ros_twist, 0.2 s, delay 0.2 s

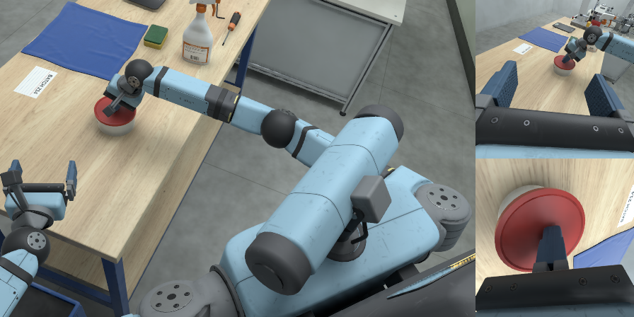R 754 208 976, 27 38 -89, 50 73 46, 0. L 436 419 1182, 94 -34 -7, -34 -94 1, 94. Camera -109 378 1926, 48 -37 -79, -42 -89 16

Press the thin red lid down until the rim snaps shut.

right_twist: {linear: {x: -0.004, y: -0.002, z: 0.067}, angular: {x: 0.00, y: 0.00, z: 0.00}}
right_gripper: {position: 0.004}
left_twist: {linear: {x: 0.000, y: 0.000, z: 0.000}, angular: {x: 0.00, y: 0.00, z: 0.00}}
left_gripper: {position: 0.094}
